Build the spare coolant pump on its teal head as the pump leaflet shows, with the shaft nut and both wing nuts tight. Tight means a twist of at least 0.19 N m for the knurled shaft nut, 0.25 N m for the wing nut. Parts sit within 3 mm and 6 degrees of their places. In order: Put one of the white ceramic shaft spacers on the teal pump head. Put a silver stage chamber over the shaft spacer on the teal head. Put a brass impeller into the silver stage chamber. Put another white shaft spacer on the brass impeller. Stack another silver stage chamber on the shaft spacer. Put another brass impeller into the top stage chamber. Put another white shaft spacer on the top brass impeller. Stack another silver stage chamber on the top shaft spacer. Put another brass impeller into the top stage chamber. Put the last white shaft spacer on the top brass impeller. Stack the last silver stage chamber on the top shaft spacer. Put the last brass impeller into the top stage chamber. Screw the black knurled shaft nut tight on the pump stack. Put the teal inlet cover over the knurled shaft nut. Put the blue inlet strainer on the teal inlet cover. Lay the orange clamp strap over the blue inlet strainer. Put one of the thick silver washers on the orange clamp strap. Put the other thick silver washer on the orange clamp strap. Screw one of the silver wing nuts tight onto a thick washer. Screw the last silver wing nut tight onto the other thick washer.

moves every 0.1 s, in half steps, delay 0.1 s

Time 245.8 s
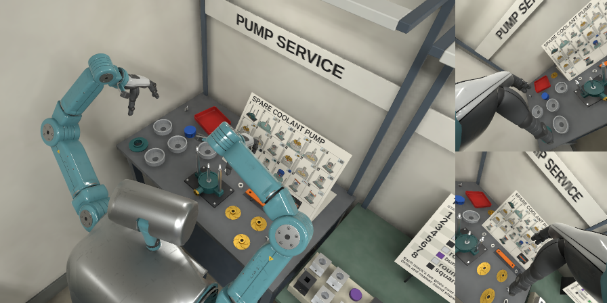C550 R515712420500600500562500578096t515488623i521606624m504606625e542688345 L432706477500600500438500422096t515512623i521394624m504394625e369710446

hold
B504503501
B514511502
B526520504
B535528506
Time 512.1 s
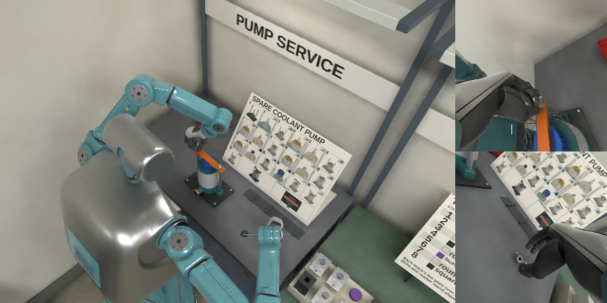C550 R547798399500600500546500589036t515522624i524573625m506572625e523747306 L476759473499600499594500466003t514464623i530443626m509447624e434687472

Lt506469485i496524489m496510494
hold
hold
hold
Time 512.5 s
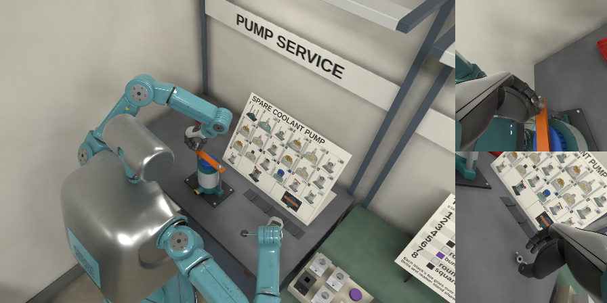C550 R547798399500600500546500589036t515522624i524573625m506572625e523747306 L476759474499600500594500466005t514464624i525441626m505448623e434687472

hold
L503500503500504500500
L503500503500528500500e493504519
L501500501500554500500t509469485i493523489m501510495e488510541
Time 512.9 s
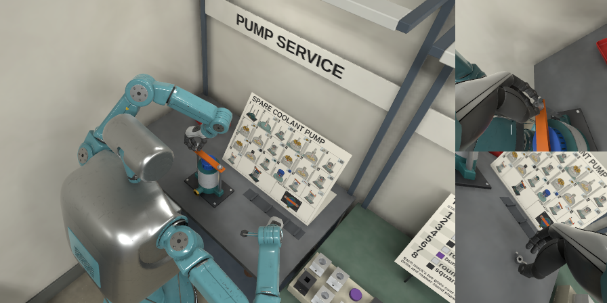C550 R547798399500600500546500589036t515522624i524573625m506572625e523747306 L476759474500600500594500465004t513464623i526442626m504448624e434687472

L500500500500566500500e481508543
L501498501499566499500
L501498501499566499500
L501500501500568500500e474494524
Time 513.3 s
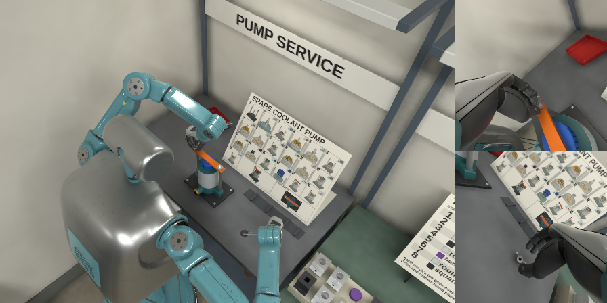C550 R547798399500600500546500589036t515522624i524573625m506572625e523747306 L476759474499600500571500429004t514464623i526442626m505449624e431688479

L503500500501568499500i493524489
L504500501499568499500
L504498501499568499500i493525488m501508496
L504500501500568500500
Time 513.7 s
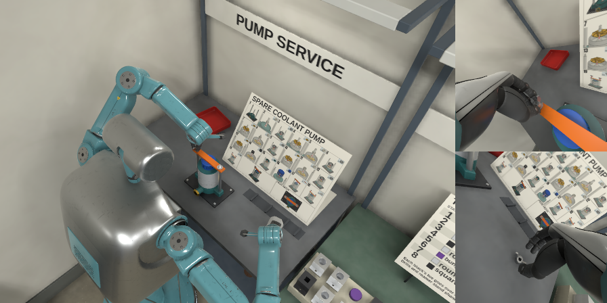C550 R547798399500600500545500589036t515522624i524573625m506572625e523747306 L476759474500600500528500404004t516464624i525441626m505450623e425687484

L506500500500568500500m500505497
L507500498499568499500
L507500498497568500500
L507500498497568500500e450516543
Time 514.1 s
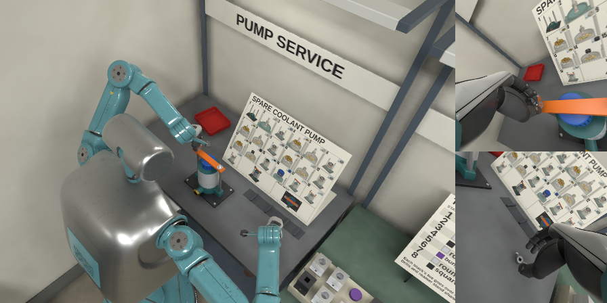C550 R547798399500600500545500589036t515522624i524573625m506572625e523747306 L475759474500600501480501402004t517464624i526441626m505450623e417687492

L506500497499570499500
L507500496499570499500t504468484i493527487m501503499
L507500496499570501500i494525488m501502499
L506500494499570501500m501500500
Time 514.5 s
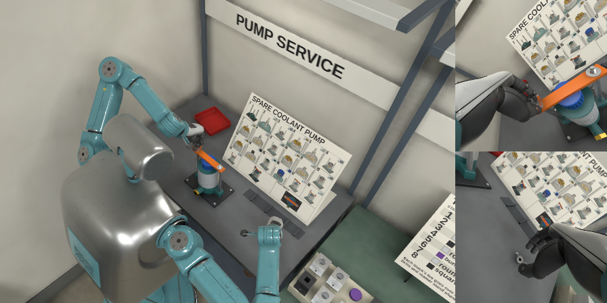C550 R547798399500600500545500589036t515522624i524573625m506572625e523747306 L475759475500600501436501423003t519465624i525441627m505452622e406692502

L507500493497570500500t501467484m500497502e450540540
L507500493497566500500
L507500490499544499500
Lt500468484i497526488
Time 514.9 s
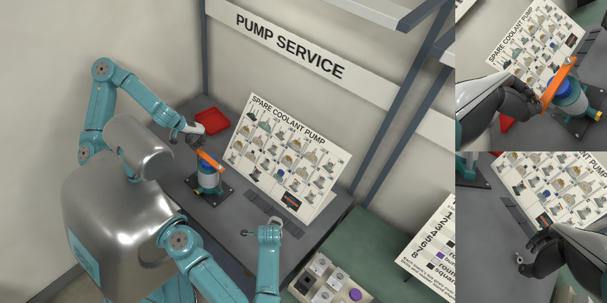C550 R547798399500600500545500589036t515522624i524573625m506572625e523747306 L475758476500600501408500461003t520464624i523439627m506453622e395700510

L505502489497506500500t499469485i497525489m499508494
hold
hold
Lt499483494i499513496m501499501
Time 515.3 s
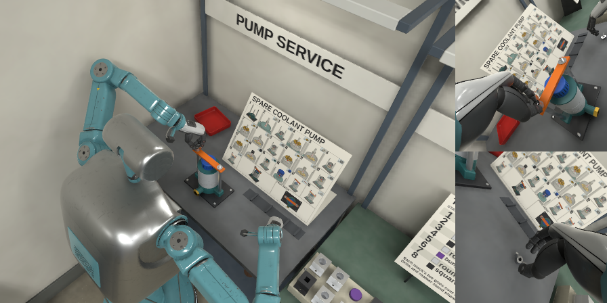C550 R547798399500600500546500589036t515522624i524573625m506572625e523747306 L476758475500600501405501468001t520465624i522439627m504457619e394702511

L505500489497502500500t499500500i499500500m500495504
Lt499501500i499499500m500494504
L504500490t500501500i500499500m500494503
L503492491t500501499i500498499
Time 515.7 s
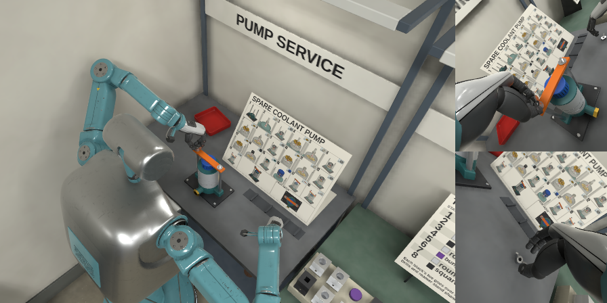C550 R547798399500600500546500589036t515522624i524573625m506572625e523747306 L476758475500600501405501468006t519467624i520438627m505455620e394702511

L503480491t500501500i500497500m499494502
L503474491499502501500t498507500i501494499m499484502
L500474494t497512500i502490498m500477502
L499486499i504491497m502481502
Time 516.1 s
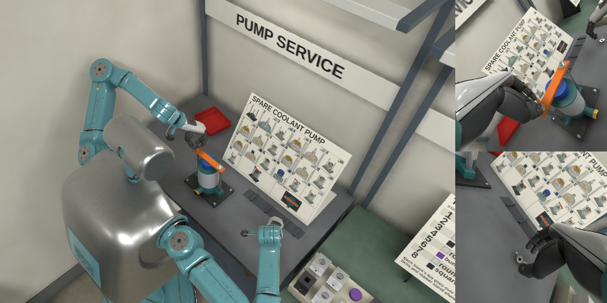C550 R547798399500600500546500589036t515522624i524573625m506572625e523747306 L476755474500600500405501469015t519470624i520432627m504447623e394701511

R500500500 Lt498506500i503496499m502489502
Li501501500
Li500502501
Lt499500500
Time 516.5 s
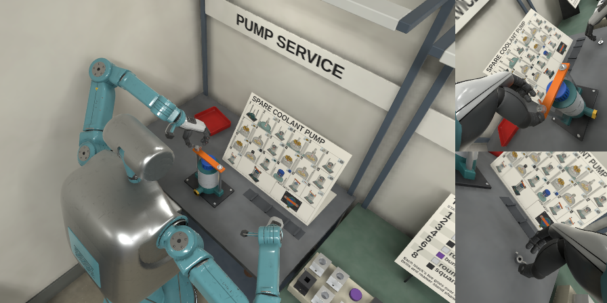C550 R547798399500600500546500589036t515522624i524573625m506572625e523747306 L476753474500600500405500469038t516480624i524425625m506427625e394700511

R501504501t500505500i500495500m500495500 L501496504
R500510503 L500486511
R499522504i500495500m500495500 L500486525500494500500
R499532504t500504500i500495500m500495500 L501494542500482500500
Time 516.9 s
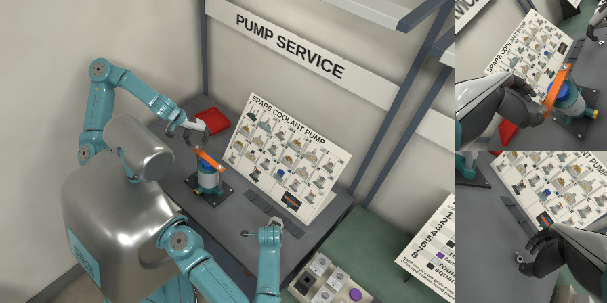C550 R547799399500600500546500589029t515525624i524569625m506569625e524747306 L476752475500600500405500469038t515480624i523426625m506427625e393700511

R500534503t500504500i500495500m500495500 L504504557500472500500e490500502
R500530500t500504500i500495500m500495500 L504510565500466500500e492500500
R500520500t500504500i500495500m500495500 L503512569500464500500
Rt500504500i500495500m500495500 L504516571500464500500
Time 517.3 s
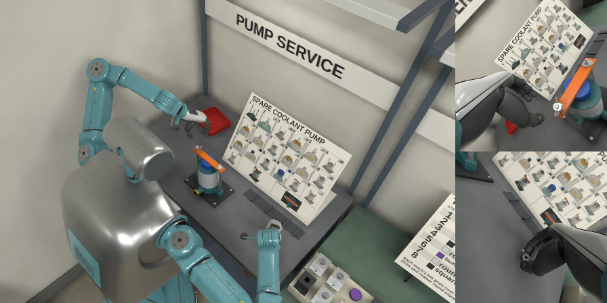C550 R547806400500600500545500589018t515530624i524563625m506563625e525746307 L477752486500600500412500453038t515480624i523426625m506427625e391701511

Rt500504500i500495500m500495500 L504518571500462500500
Rt500499500i500495500m500495500 L503520569501462501500
Rt500503499i500499499m500499499 L504520568503464500500
Rt500509497i499498498m500498498 L504520568501464499500
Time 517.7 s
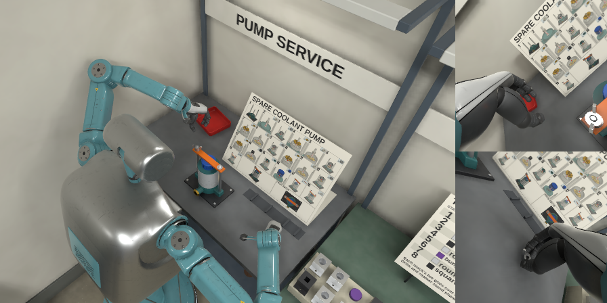C550 R547807400500600500546500589012t515531625i524558626m506558626e525747307 L477756501500600499428499431038t515480624i523426625m506427625e391703512

R500498500t501515495i499496498m500497497 L504520568500462500500e516502501
R500496500m500495497 L504522568500462500500
R500488500t501511497i499494499 L503522566503464500500
R500476500i499493498m500494498 L501526568501464501500
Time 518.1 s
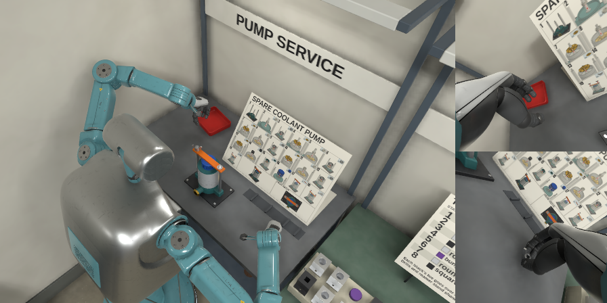C550 R547806400500600500546500589009t516534623i524559625m506558625e525746307 L479760515500600499449499414038t515480624i523426625m506427625e395704513

R494458506500496500500 L504526568500462500500
R485442516500490500500 L503526566501462499500
R472430532500482500500 L502526561503464500500
R460424545500474500500 L502528558501468501500e531512499
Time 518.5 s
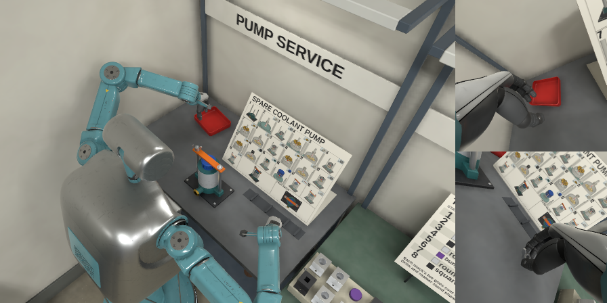C550 R546798401500600500543500590009t515534624i524558625m507558625e525746307 L479765530500600499475499403038t515480624i523426625m506427625e400708514

R450424555500470500500 L502530547500476500500e523510500
R444428560499468501500 L503528531501486499500
R442430563499470501500 L500520517
R440434565500470500500
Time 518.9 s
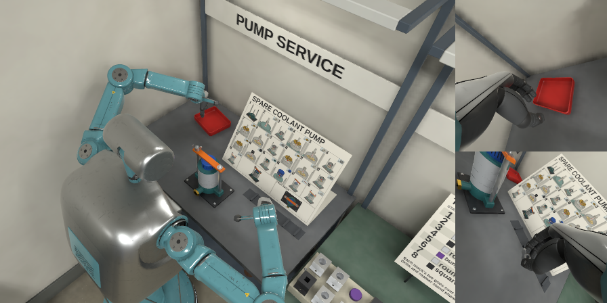C550 R536782412500600500523500597009t515534624i524558625m507558625e534740316 L480771540500600500492499400038t515480624i523426625m506427625e405710514

R437436565500470500500e537442574
R436438566501468501500e530436579
R438438568501468501500
R439440569500470500500
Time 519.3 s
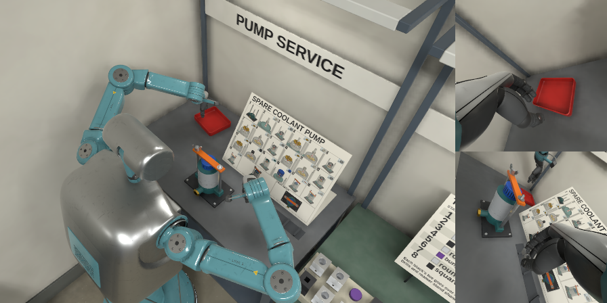C550 R523768426500600500501500600009t515534624i524558625m507558625e542728332 L480772540500600500493500400038t515480624i523426625m506427625e405711514

R436442569500470500500
R435446570501470501500e503448592
R438454568501470501500e496454588
R443464562501474501500e493466582
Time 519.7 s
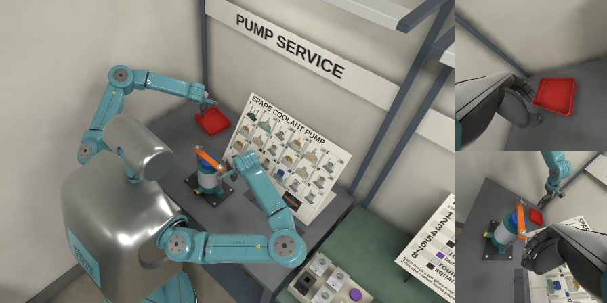C550 R509756440500600499478501598009t515534624i524558625m507558625e545716352 L479772540500600500493500400038t515480624i523426625m506427625e405711514

R454482547501482501500e493480565
R471502530501490501500
R486512514
hold
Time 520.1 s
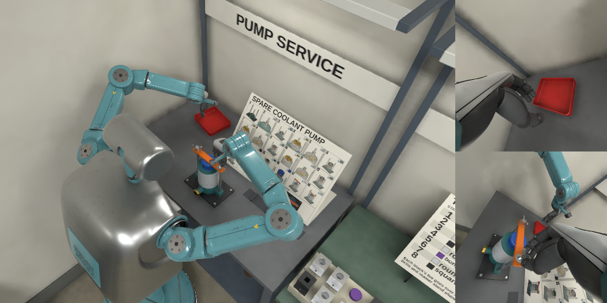C550 R500752451500600500465500594009t515534624i524558625m507558625e543711366 L479773540500600500493500400038t515480624i523426625m506427625e405711514

hold
R500500500 L500500500
hold
hold
R500500500503500500500
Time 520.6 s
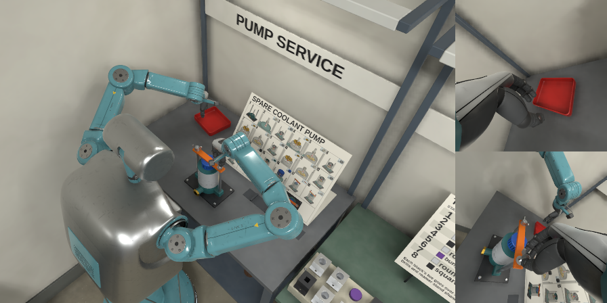C550 R499753452500600500464500593009t515534624i524558625m507558625e543711366 L480773540500600500493500400038t515480624i523426625m506427625e405711514

R500502500504500501500
R501502501506500503500
R501502501504500504500
R501504501506500506500
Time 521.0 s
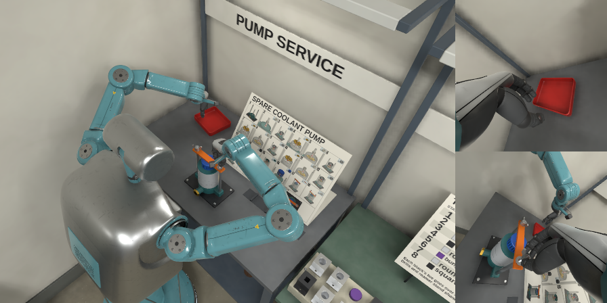C550 R499753452498600503464497593009t515534624i524558625m507558625e544712365 L480773540500600500493500400038t515480624i523426625m506427625e405711514

R500506500507500504500
R501510499
R500512500
hold
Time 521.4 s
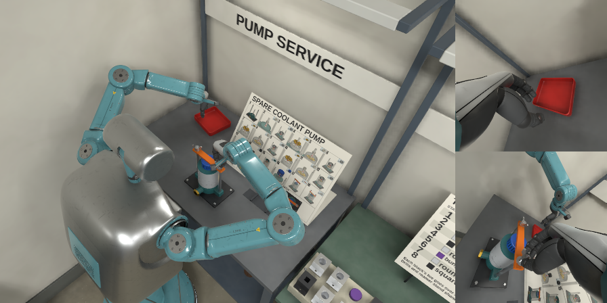C550 R499755452496600507465492593009t515534624i524558625m507558625e545714363 L480773540500600500493500400038t515480624i523426625m506427625e405711514

R500504500
hold
Rt502511497i498494498
hold
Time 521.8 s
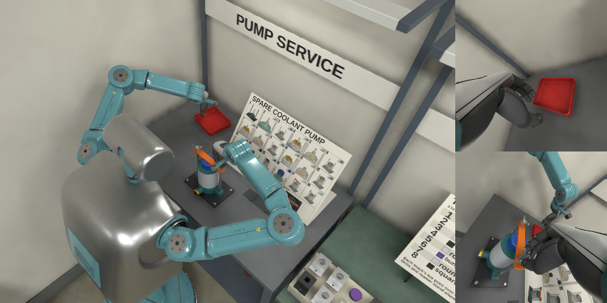C550 R499756452496600507465493593009t515534624i524558625m507558625e545715363 L480773540500600500493500400038t515480624i523426625m506427625e405711514

hold
R500500503499500501500
R500502503496500501500
R500506503
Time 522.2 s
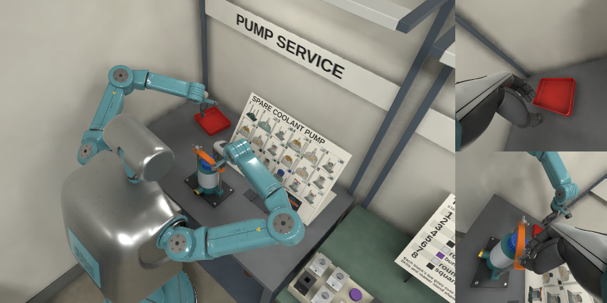C550 R499756452496600506465493593009t516533624i524558625m506557625e545715364 L480772540500600500493500400038t515480624i523426625m506427625e405711514

R500510500
R500510500
hold
hold
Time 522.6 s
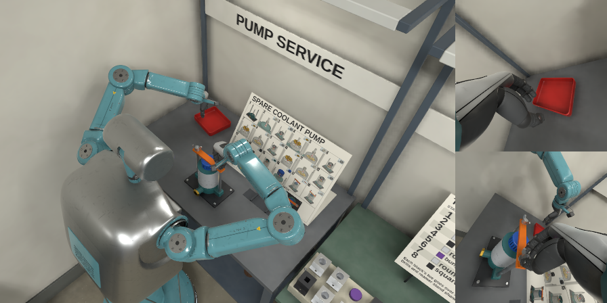C550 R499757452495600504465494593009t517533624i524558625m506557625e545715364 L480773540500600500493500400038t515480624i523426625m506427625e405711514

hold
R501500501499540501500
R501500501496578504500e476444499
R500498500496596504500t499512496m500497498
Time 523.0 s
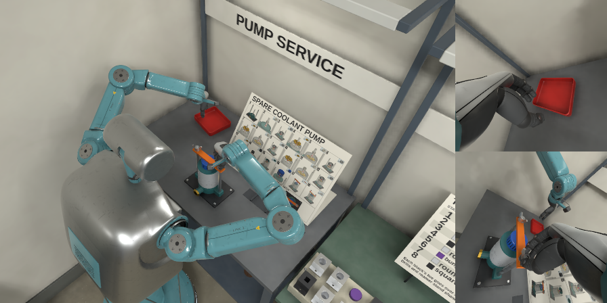C550 R499758452495600504483495598009t517533624i524558625m506557625e544714364 L480773540500600500493500400038t515480624i523426625m506427625e405711514

R501498501496600504500
R501498501496600504500
R503498503497596503500e446434562
R504498501499566501500
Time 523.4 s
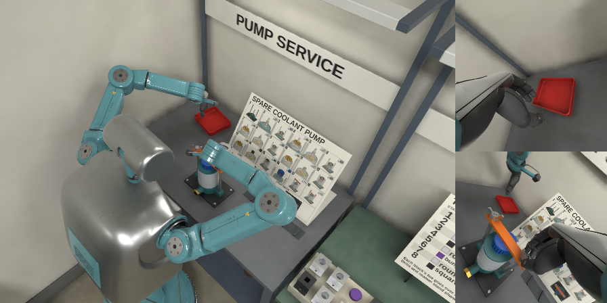C550 R499758452495600504551499586010t515533624i524558625m507558625e537700371 L479772540500600500493500400038t515480624i523426625m506427625e405711514

hold
hold
Rt503513496i499495498
hold
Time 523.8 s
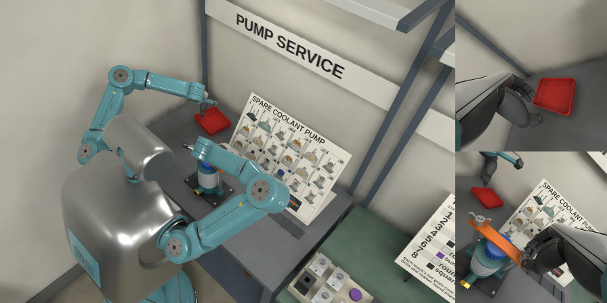C550 R499758452496600505567499574010t514533624i524557625m507557624e531694377 L480773540500600500493500400038t515480624i523426625m506427625e405711514

Rt501507498i499497499m500498499
Rt500501500i500499500m500499500
Rt499499500i500501500m500501500
Rt499499500i500502500m500502500
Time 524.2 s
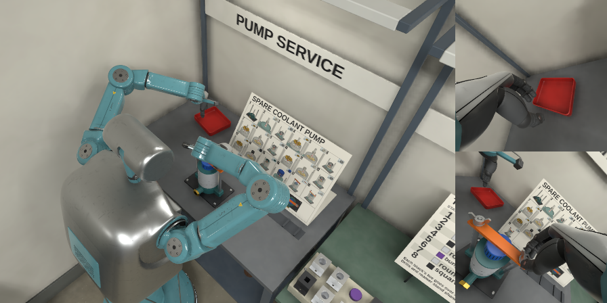C550 R500758452496600505567499574012t515531625i524558625m507557624e531694377 L480773540500600500493500400038t515480624i523426625m506427625e405711514

R500500500t500499499i500503500m500503500
Rt500499499i500503500m500504500
Rt500493499i500509500m500509500
Rt500488500i500514500m500514501
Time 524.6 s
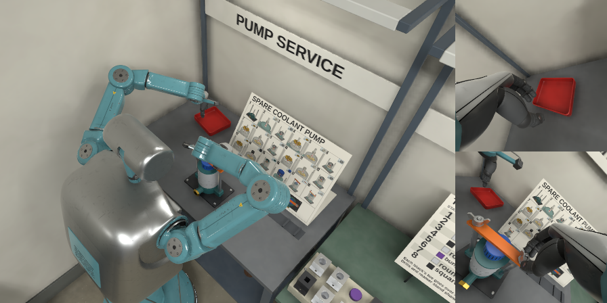C550 R500758452496600505567499574018t514529624i524561625m507561624e531694376 L480773540500600500493500400038t515480624i523426625m506427625e405711514

Rt501489501i500514500m500514501
hold
hold
hold
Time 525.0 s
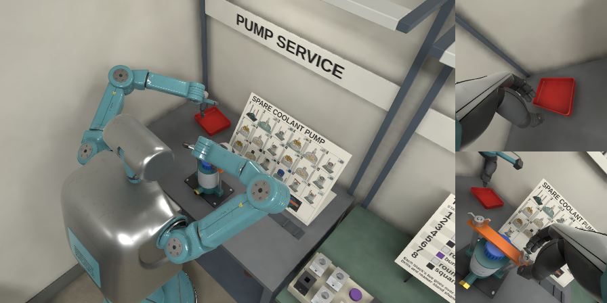C550 R500758452496600505567499574045t515517625i524576625m507576625e531694376 L480773540500600500493500400038t515480624i523426625m506427625e405711514

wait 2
R501498504499500499500
R503494514493500493500
R502492521491500492500
R496496524494500494500
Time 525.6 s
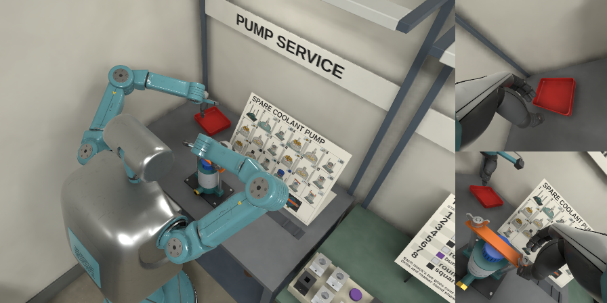C550 R500757454499600501567500574045t515516625i524577625m507577625e530693378 L480773540500600500493500400038t515480624i523426625m506427625e405711514

R495500526
R500500525
R510500524500498500500
R516500521
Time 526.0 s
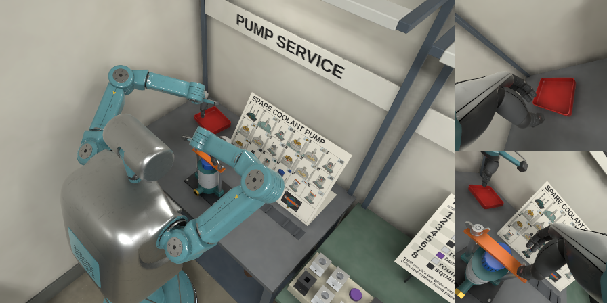C550 R500756459500600500567500574045t515516625i524577625m507577625e528693384 L480773540500600500493500400038t515480624i523426625m506427625e405711514

R521500515
R524502509t500504499
R527502504t499506499
R527500495500498500500t498507499
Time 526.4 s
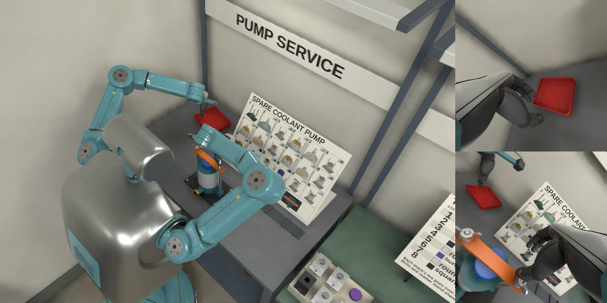C550 R504757462500600500566500575049t518512625i524577625m507577625e529694384 L479773540500600500493500400038t515480624i523426625m506427625e405711514

R525500485t496507499e511502474
R521500478501498499500
R514500474t494505499
R507502473500498500500t494502500
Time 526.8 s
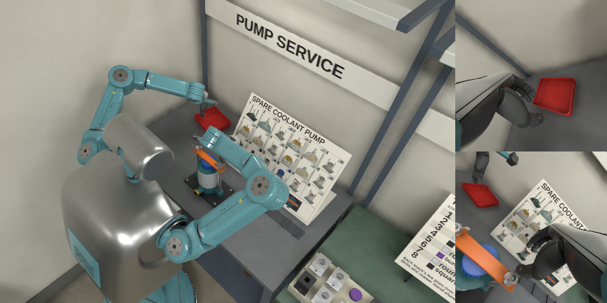C550 R508756459500600500566500575042t518520624i524577625m507577625e532695380 L479773540500600500493500400038t515480624i523426625m506427625e405711514

R498502473t494499500
R490502473t496496501
R481500479500498500500t497494501
R476500485t499493501
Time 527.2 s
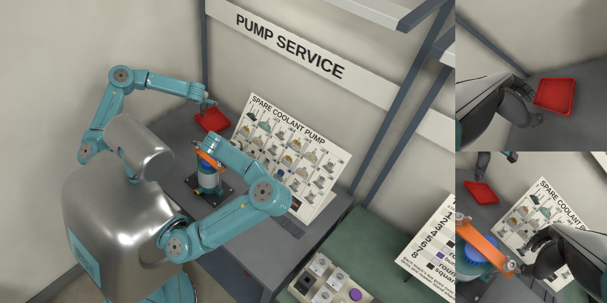C550 R507757454500600500565500576039t512523624i524577625m507577625e533696376 L480773540500600500493500400038t515480624i523426625m506427625e405711514

R474502492500498500500t500493501
R473502502t502493501
R473500510t503494500
R478500517500498500500t504496500
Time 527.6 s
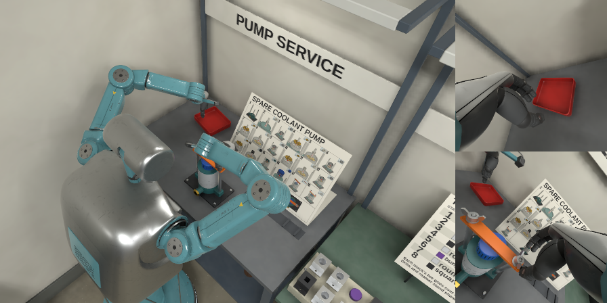C550 R502757453500600500564500577045t511517624i524577625m507577625e532694377 L480773540500600500493500400038t515480624i523426625m506427625e405711514

R483500520t505497500
R491500524t505499500
R499500527t506501500e489496520
R506500528500498500500
